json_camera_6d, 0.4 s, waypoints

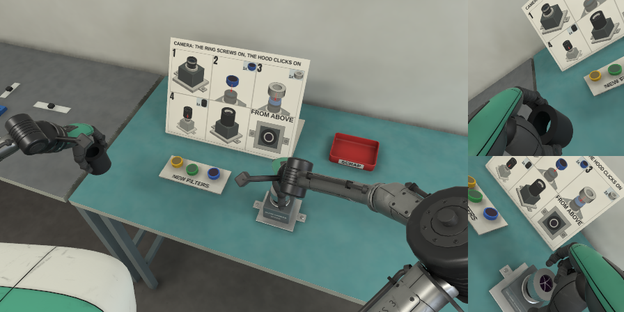R 114 86 880, 6 64 76, 1 -77 64, 49, tips 15 3 124, 16 91 125, 6 44 74, -10 40 66, -21 39 59. L -351 5 892, 6 64 76, -18 76 -62, 49, tips 15 -14 124, 25 -79 125, 7 -77 125, -10 -43 56, -22 -42 51. Camera 1636, -6 -64 -77
{"right": {"position": [0.114, 0.086, 0.880], "rotation": [-0.998, 0.033, 0.053, 0.009, -0.767, 0.642], "gripper": 0.049, "thumb": [0.015, 0.003, 0.124], "index": [0.016, 0.091, 0.125], "middle": [0.006, 0.044, 0.074], "ring": [-0.010, 0.040, 0.066], "little": [-0.021, 0.039, 0.059]}, "left": {"position": [-0.351, 0.005, 0.892], "rotation": [0.982, 0.098, -0.163, -0.180, 0.761, -0.624], "gripper": 0.049, "thumb": [0.015, -0.014, 0.124], "index": [0.025, -0.079, 0.125], "middle": [0.007, -0.077, 0.125], "ring": [-0.010, -0.043, 0.056], "little": [-0.022, -0.042, 0.051]}}

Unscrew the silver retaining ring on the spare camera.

{"right": {"position": [0.114, 0.086, 0.880], "rotation": [-0.998, 0.034, 0.053, 0.008, -0.767, 0.642], "gripper": 0.044, "thumb": [0.015, 0.008, 0.124], "index": [0.016, 0.085, 0.125], "middle": [0.006, 0.044, 0.074], "ring": [-0.010, 0.040, 0.067], "little": [-0.021, 0.039, 0.059]}, "left": {"position": [-0.351, 0.005, 0.892], "rotation": [0.981, 0.100, -0.167, -0.183, 0.761, -0.622], "gripper": 0.035, "thumb": [0.018, -0.055, 0.111], "index": [0.022, -0.056, 0.120], "middle": [0.006, -0.057, 0.120], "ring": [-0.010, -0.043, 0.056], "little": [-0.021, -0.041, 0.052]}}
